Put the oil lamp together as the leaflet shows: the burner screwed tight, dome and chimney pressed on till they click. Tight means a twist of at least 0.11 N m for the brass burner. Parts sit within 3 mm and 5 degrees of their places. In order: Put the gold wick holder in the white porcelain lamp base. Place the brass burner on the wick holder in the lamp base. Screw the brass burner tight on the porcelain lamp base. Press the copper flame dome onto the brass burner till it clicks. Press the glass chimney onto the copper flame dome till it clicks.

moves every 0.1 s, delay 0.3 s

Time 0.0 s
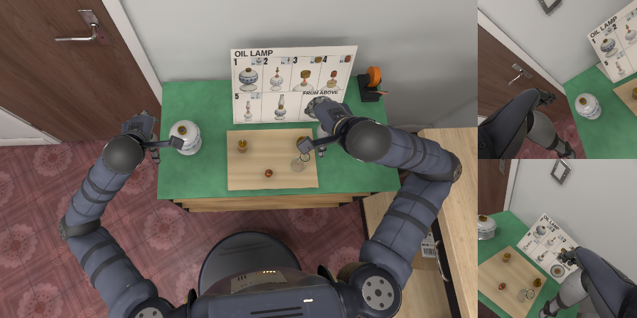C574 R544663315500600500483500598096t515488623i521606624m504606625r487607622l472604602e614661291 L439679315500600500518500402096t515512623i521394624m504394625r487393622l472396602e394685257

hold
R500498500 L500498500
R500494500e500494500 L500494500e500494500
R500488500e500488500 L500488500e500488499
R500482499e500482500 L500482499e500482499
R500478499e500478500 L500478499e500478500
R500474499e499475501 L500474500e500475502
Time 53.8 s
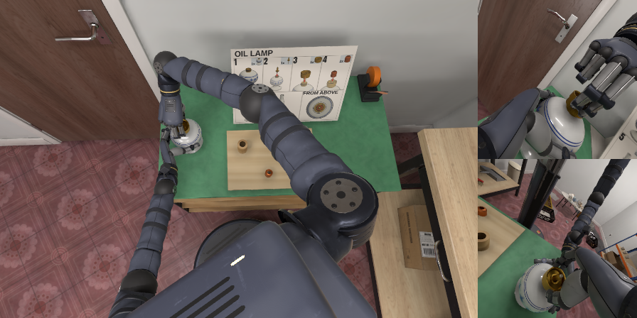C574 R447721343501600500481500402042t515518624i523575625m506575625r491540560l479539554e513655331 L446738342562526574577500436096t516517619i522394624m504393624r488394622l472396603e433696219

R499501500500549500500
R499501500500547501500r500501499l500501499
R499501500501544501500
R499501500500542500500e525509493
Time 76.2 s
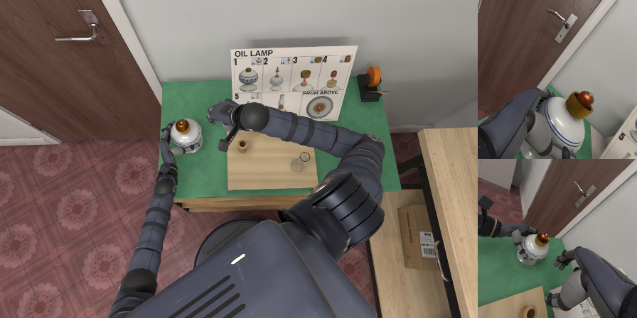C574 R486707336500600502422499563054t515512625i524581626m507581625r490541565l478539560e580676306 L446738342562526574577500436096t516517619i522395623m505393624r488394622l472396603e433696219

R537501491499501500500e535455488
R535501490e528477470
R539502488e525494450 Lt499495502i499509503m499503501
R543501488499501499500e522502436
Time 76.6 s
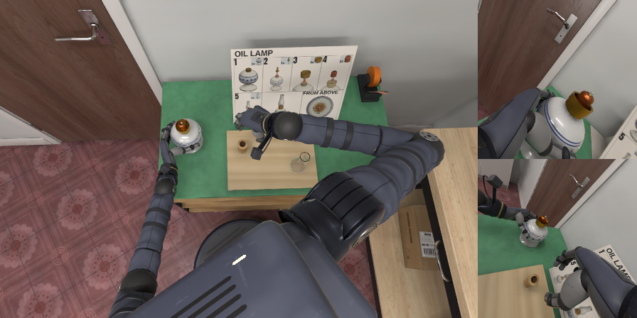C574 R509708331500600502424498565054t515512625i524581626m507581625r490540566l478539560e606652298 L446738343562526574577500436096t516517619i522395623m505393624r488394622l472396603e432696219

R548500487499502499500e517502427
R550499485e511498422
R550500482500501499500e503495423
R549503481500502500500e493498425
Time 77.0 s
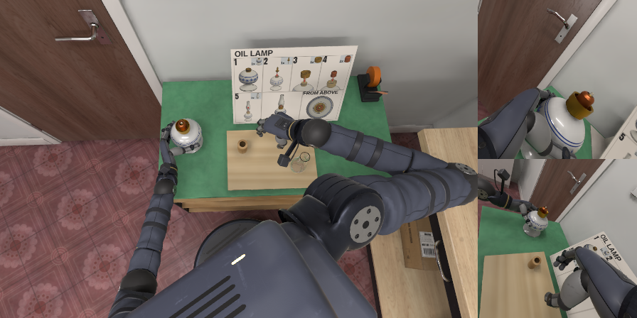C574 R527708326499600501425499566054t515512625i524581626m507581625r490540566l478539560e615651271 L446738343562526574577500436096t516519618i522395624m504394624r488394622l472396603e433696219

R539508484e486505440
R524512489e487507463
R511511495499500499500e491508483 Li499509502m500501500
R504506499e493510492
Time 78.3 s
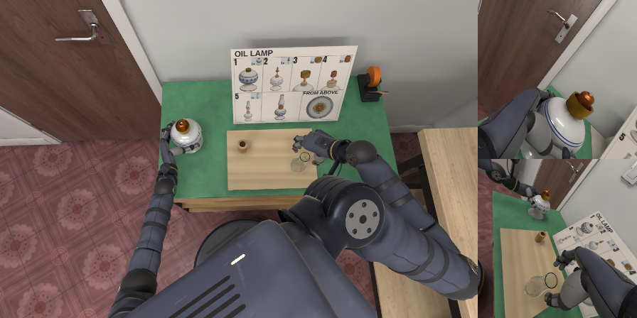C574 R551718316500600500427500568054t515512625i524581626m507581625r490540566l478539560e605661231 L446738342562526574577500436096t516519619i522395624m504394624r488394622l472396603e433695219

R500506501e489511496
R500502500
hold
hold
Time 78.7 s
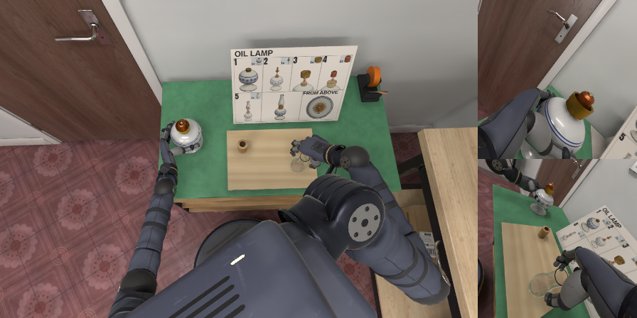C574 R551725316500600500427500568054t515512625i524581626m507581625r490540566l478539560e598667228 L446738342562526574577500436096t516519619i522395624m504394624r488394622l472396603e433695219

hold
Rt500508500i500492500m500492500
Rt500512500i500488500m500488500
Rt500512500i500488500m500488500
Rt500511500i500492500m500489500
Rt500503500i500494500m500495500
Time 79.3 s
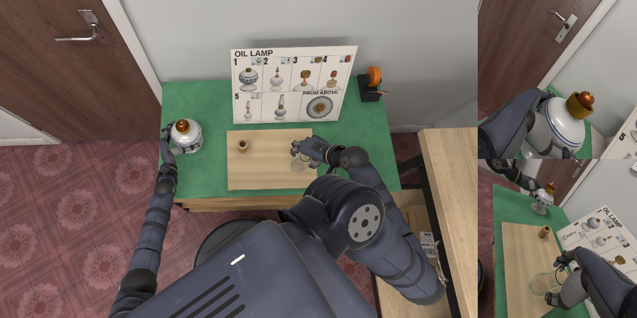C574 R551725316500600500427500568041t515518625i524575626m507575625r490540566l478539560e597669228 L446738342562526574577500436096t516519619i522395624m504394624r488394622l472396603e433696219

Rt500504499i499497499m500498499
Rt501514496i499494498m499494497r500500498l500500498
Rt502524493i498490497m499490496r500500497l501500497
R500496501t502522493e497503499
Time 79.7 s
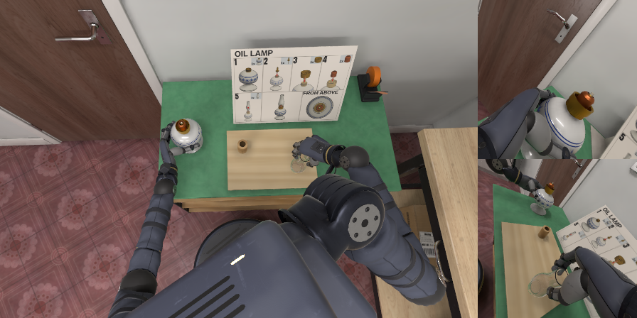C574 R551725316500600500427500568030t515522625i524567626m507568626r490540566l478539560e597669228 L446738342562526574577500436096t516519619i522395624m504394624r488394622l472396603e433696219

R499488501t501516495i499492498m500492497r500500497l501501497e492507496
R499481500r500500497e493505496
R500476498l500500498e500499498
R500480499t501519495i499491497m500491496r500500497l500500498e504496500 Lt498493502i498508502m501502500
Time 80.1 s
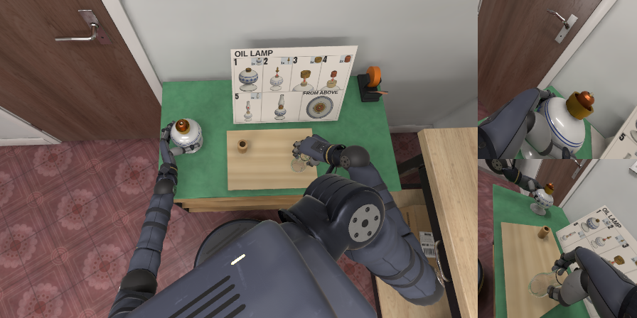C574 R550723316500600500427500568028t516525624i524567625m506568625r490540563l479540556e595670227 L446738342562526574577500436096t516519619i522395624m504394624r488394622l472396603e432696219

Rt501521494i498490497m500490496l500500498e503498501
Rt501524493i498489497m499489496r500501497l500501498
R500500500l500501498
hold
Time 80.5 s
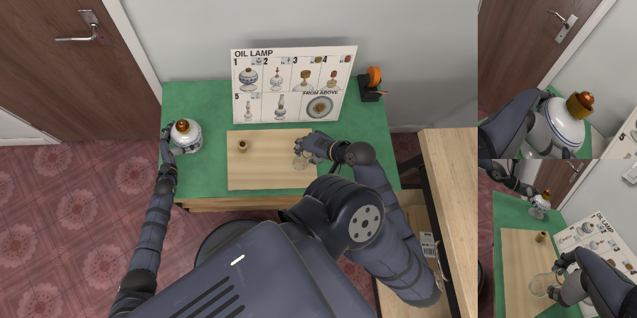C574 R550715316500600500427500568028t515525624i524567625m507568625r490540559l479540554e596669227 L446738342562526574577500436096t516517619i522395624m505393624r488394622l472396603e433695219

R496494502t502523493r500501499
R489484506500499500500
R477477512500498500500
R464478518500497500500m500488496r499501499l500501499
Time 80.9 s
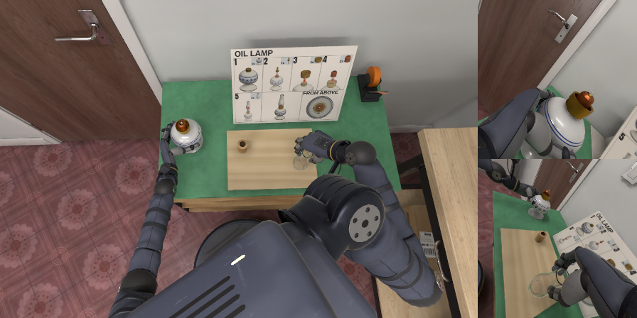C574 R550715316500600500427500568027t515525624i523567625m506568625r490541557l478541552e596669227 L446738342562526574577500436096t516517619i522394624m505393624r488394622l472396603e433696219

R458480523500497500500
R457481526500498500500
R456482526500498500500
R454484525500498500500e482516565
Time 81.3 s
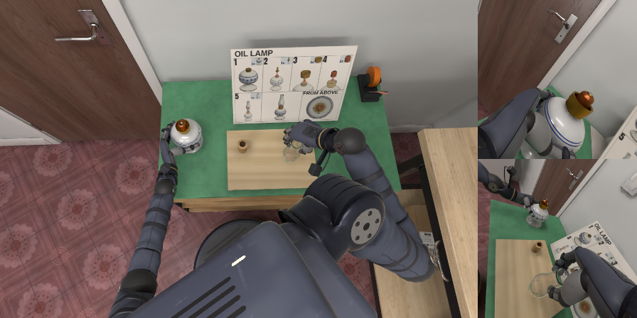C574 R536705323500600500424500565027t515525624i523567625m506568625r490542556l478542551e597676245 L446738342562526574577500436096t516516619i522394624m505393624r488394622l472396603e433696219

R453484522500496501500e477512562
R453482517500493501500e475506559
R453481514500491500500e472502557
R453480514500490501500e468498555
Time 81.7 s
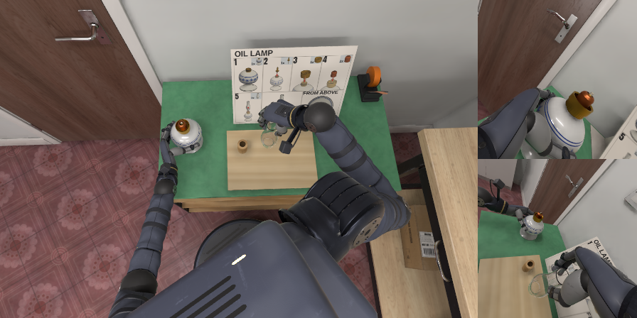C574 R516698334500600500421500562027t515525624i523567625m506568625r490542556l478542551e591683275 L446738342562526574577500436096t516516619i522394624m505393624r488394622l472396603e433696219

R452480513500488501500e464497550
R452481509500487501500e460497543
R452482506500489501500
R451482504500492501500
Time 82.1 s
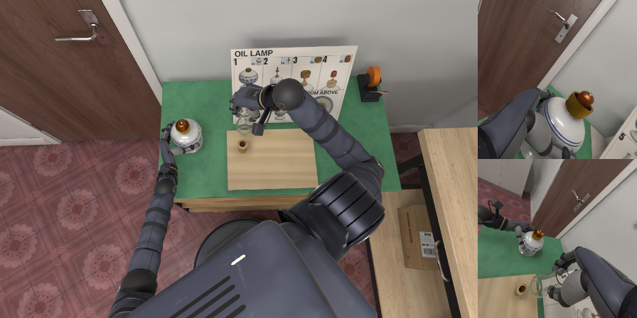C574 R498690340500600500414500551027t515525624i523567625m506568625r490542556l478542551e581683294 L446738342562526574577500436096t516516619i522394624m505393624r488394622l472396603e433695219

R451482503501494501500
R450484500501495501500
R451486498500496501500
R452487498500496501500
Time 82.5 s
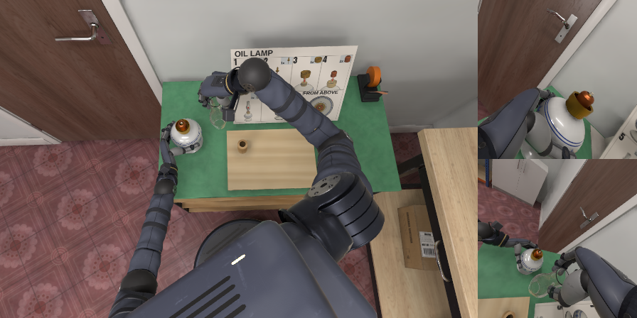C574 R474681343500600500407500537027t515525624i523567625m506568625r490542556l478542551e556680315 L446738342562526574577500436096t516516619i522394624m505393624r488394622l472396603e433696219

R458494500500496501500
R469506501500497501500
R482513501
R493511501
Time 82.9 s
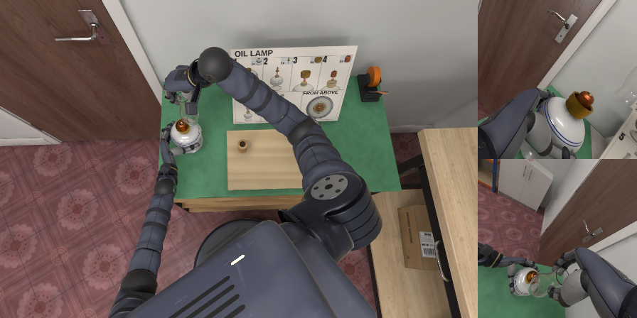C574 R453677343500600500405500530027t515525624i523567625m506568625r490542556l478542551e537677321 L446738342562526574577500436096t516516619i522394624m505393624r488394622l472396603e433696219

R499508501
R500504500
R500502500
hold
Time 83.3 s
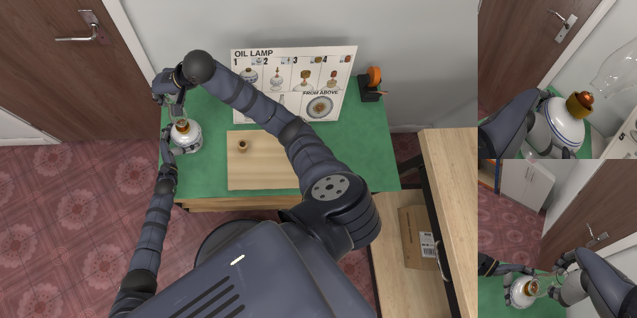C574 R448681343500600500404500529027t515525624i523567625m506568625r490542556l478542551e534678320 L446738342562526574577500436096t516516619i522394624m505393624r488394622l472396603e433696219

hold
hold
R498504500500499500500t501523493m500488495r500501500
R496508500
R497512500
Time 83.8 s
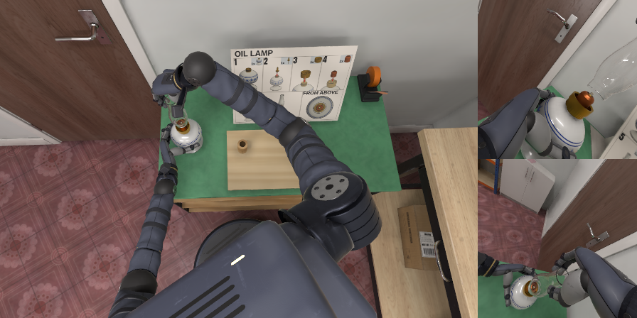C574 R448682343499600500404499529027t515525624i523567625m506568625r490542556l478542551e534678319 L446738342562526574577500436096t516516619i522394624m505393624r488394622l472396603e433696219

R499514500500501500500
R500510500500505500500
R500505501500508500500
R500504500500511500500
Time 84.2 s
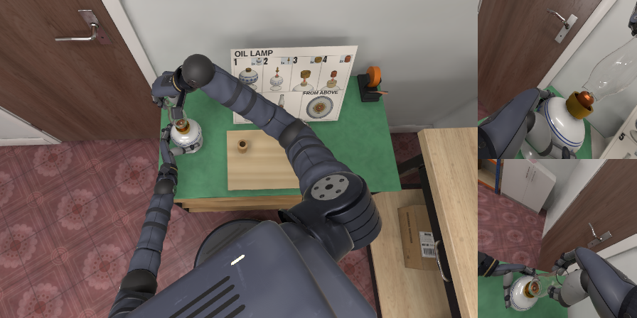C574 R447686343500600500404500529027t514525624i523567625m506568625r490543556l478542551e535680317 L446738342562526574577500436096t516516619i522394624m505393624r488394622l472396603e433696219

R500504500500513500500e495507491
R500503500500511500500
R500502500500508500500
R500501500500505500500
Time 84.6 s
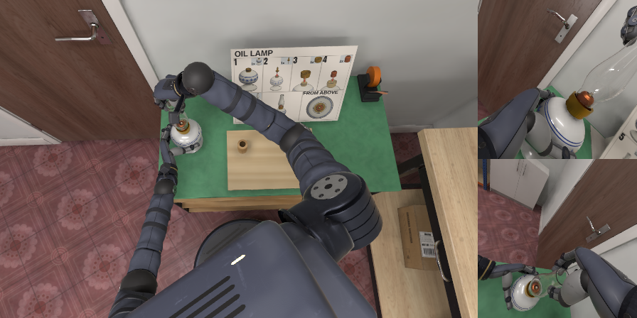C574 R447689343499600500409500542027t514525624i523567625m506568625r490543556l478542551e534682315 L446738342562526574577500436096t516516619i522394624m505393624r488394622l472396603e433696219

hold
hold
R499503501
R499505501
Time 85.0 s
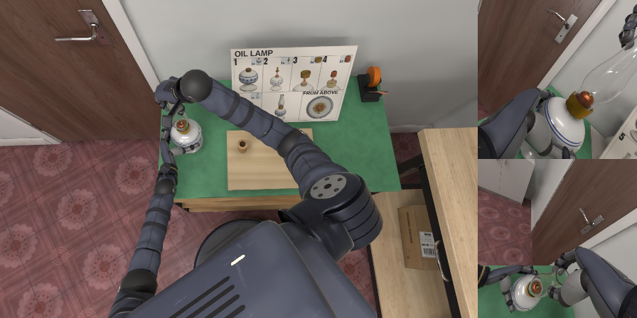C574 R447690343499600500414499551027t514525624i523567625m506568625r490543556l478542551e534683313 L446738342562526574577500436096t516516619i522394624m505393624r488394622l472396603e433696219

R500506500
R500505500
R500504500
Li499510503m500503501
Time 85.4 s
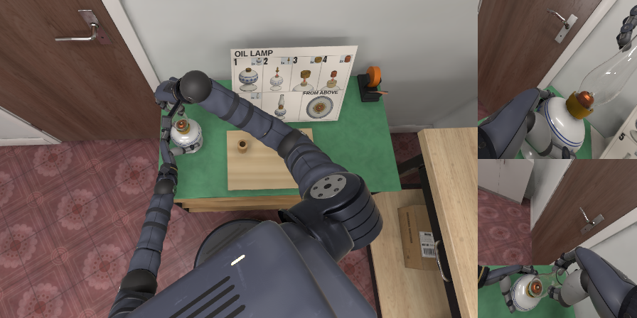C574 R447691343499600500414500551027t514525624i523567625m506568625r490543556l478542551e534684313 L446738342562526574577500436096t516516619i522394624m505393624r488394622l472396603e433696219

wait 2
Rt501517496i499492498m500492497
R500502501t500512498i500495499m500494498
R500501501t500509498i500496499m501495498
R500501501t500507499i500498500m501496499
R500499500t500505499i499499500m500497499
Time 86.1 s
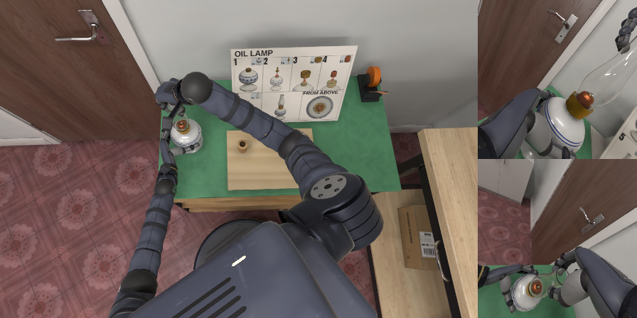C574 R447692343499600500414499551028t514524624i524566625m506568625r490543556l478542551e534684312 L446738342562526574577500436096t516516619i522394624m505393624r488394622l472396603e433696219

R500497500t500504499m500498499r500500501l501499501
R500496500t500504499i500499499l501499502
R499494501t500503499m500499499r500499502
R499495501m500499500r500499502l500499502
R500497500i500501500r500499503l500499502
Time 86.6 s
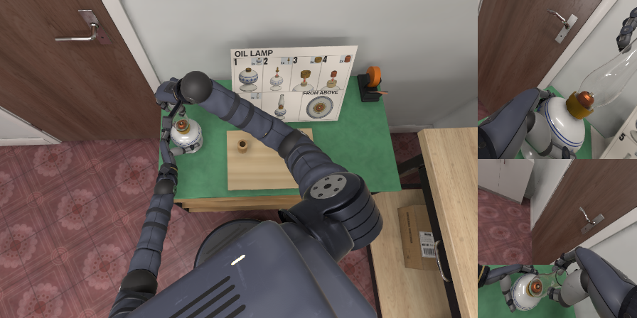C574 R447691343499600500414500551030t514523624i523567625m507569625r490543557l478541552e534684313 L446738342562526574577500436096t516516619i522394624m505393624r488394622l472396603e433696219

R500498500t501503500i500500501
Rl501500502
Ri500499500r500500501
Rt500504500i500498500m500498500
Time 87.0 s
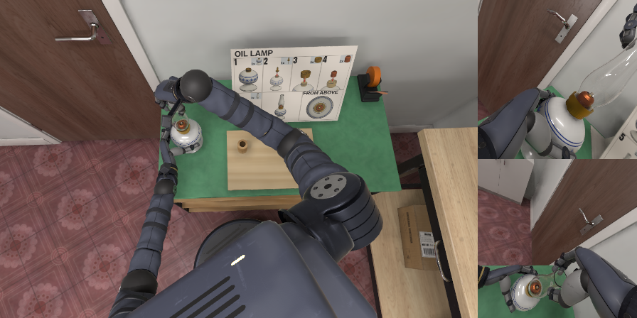C574 R447689343499600500414499551030t514523624i524567625m507569625r490541560l478540554e534683313 L446738342562526574577500436096t516516619i522394624m505393624r488394622l472396603e433696219

Rt500503500i500499500 Lt500497501i499508502m500502500
Rt500501500m500499500 Lt499499501i500503501m500501500
Rt500499500i500501500m500501500 L499500500t500501500i500499500m500499500r500499500l500499499
R500499501t500498500i500503500m500503500 L499500499t500502499i500498499m500498499r500497499l500498498
R500496501t500496500i500505500m500504500 L499499498t500502499i500497498m500496498r500496498l500496497
R499489500t500495500i500505500m500505500 L497499497t500503499i500494497m500495497r500495498l500495497
R500481499t500489500i500514500m500512500r500500502l500499501 L495498495t499511493i499482487m500483488r500483488l498484487
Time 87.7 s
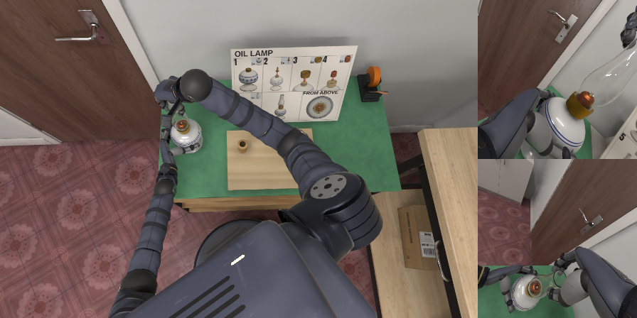C574 R447689343499600500414499551031t515522625i524567626m507569625r490542561l479540555e533683313 L446738342562526574577500436096t516519619i523393624m505393624r488394622l472396603e432696219

R507474500t500487500i500517500m500515500r500499503l500499502 L491495489t499512492i498485489r500479485l498485486
R517471502i500513500r500498503l500499503 L486493481t499511492i499485488l499488489
R529478504r500499503l500500502 L482491475t500506495m499492494l499493492
R538488505l500500502 L480489473t500504496i500495496l500497496
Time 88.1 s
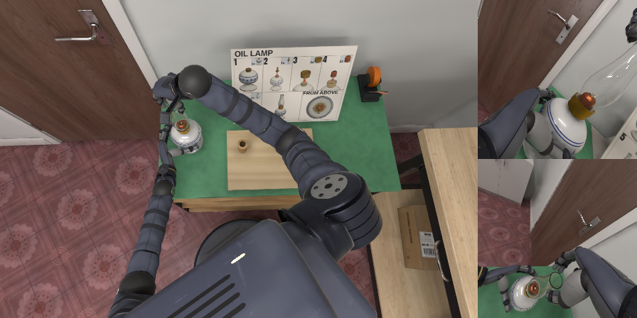C574 R447683343499600500414499551049t515514625i524578626m507578625r490541562l479540556e532680316 L444737340562526574577500436096t516526615i522381616m505381617r488382615l471385594e430696215

R540496505t501500500 L482490477r500499499l500498498
R536499506r500500501 L486493483
R528499505 L492496491t500501499
R520499504500500499500
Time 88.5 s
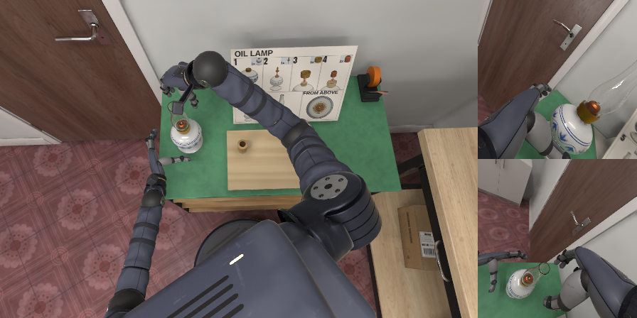C574 R459675345499600500414499551066t514506625i524587626m507587625r490540565l478539559e538679318 L437734331561526574577500436096t515535608i522371608m504371609r487370605l469375584e425697205

R511499502
hold
hold
hold
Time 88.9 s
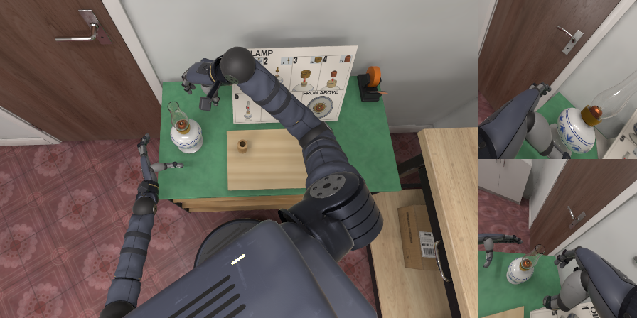C574 R472674347499600500414499551066t515506625i524587626m507587625r490540566l478539559e550679317 L433732326562526574577500436096t515536606i521370607m504370608r487369605l469375583e421696200

hold
hold
hold
hold
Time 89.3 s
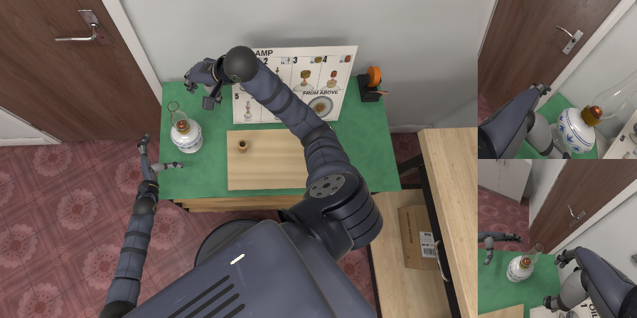C574 R473674347500600500414500551066t515506625i524587626m507587625r490540566l478539559e550679317 L433732326562526574577500436096t515536606i521370607m504370608r487369605l469375583e421696200

hold
hold
hold
hold
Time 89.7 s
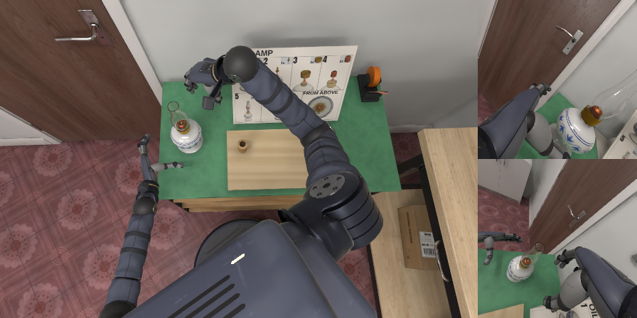C574 R473674347500600500414500551066t515506625i524587626m507587625r490540566l478539559e550679317 L433732326562526574577500436096t515536606i521370607m504370608r487369604l469375583e421696200

hold
hold
hold
hold
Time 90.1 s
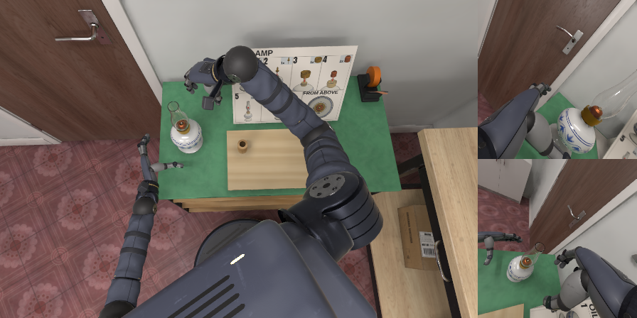C574 R473674347500600500414500551066t515506625i524587626m507587625r490540566l478539559e550679317 L433732326562526574577500436096t515536606i521370607m504370608r487369604l469375583e421696200

done
